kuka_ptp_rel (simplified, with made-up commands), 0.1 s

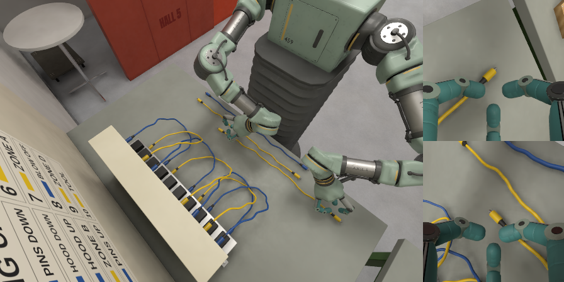R joints 82 -7 -121 95 130 -129 53, 384 -63 59, 10 -66 -74, -11 73 -67, 18, tips 0 -20 131, 14 8 130, -13 8 130. L joints 60 59 -93 119 99 -143 29, 365 451 57, 2 67 -74, 2 74 67, 25, tips 0 20 133, 17 -10 133, -18 -10 132. Torso joints 464. Base. Camera 761 253 839, -31 -36 -88, -71 70 -3

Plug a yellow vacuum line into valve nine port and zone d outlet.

R: PTP_REL {A1 -1.47, A2 1.03, A3 0.12, A4 -0.48, A5 -1.64, A6 -0.43, A7 -0.41}
R: GRIP(25.7)
L: PTP_REL {A1 -1.87, A2 0.17, A3 0.97, A4 -1.52, A5 -3.39, A6 2.67, A7 -2.94}
L: GRIP(24.5)
